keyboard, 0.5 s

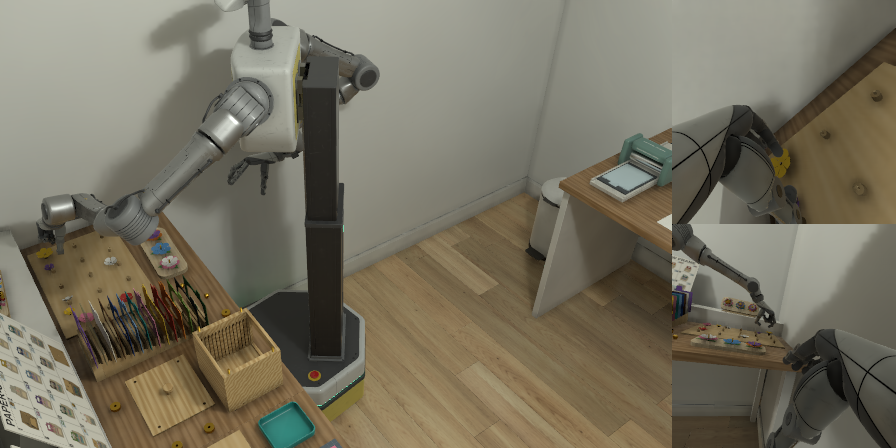R -313 1291 1864, -34 78 -52, -88 -47 -12, 104, tips 9 -10 133, 25 112 135, 6 113 135, -11 113 131. L -877 1293 1535, -14 98 -11, 63 0 -78, 25, tips 15 -22 122, 17 -80 124, 7 -47 80, -11 -44 71. Base. Camera 1349, 0 62 79, 100 0 0

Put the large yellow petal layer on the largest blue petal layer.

L> a56 f12 w6 k1 e3
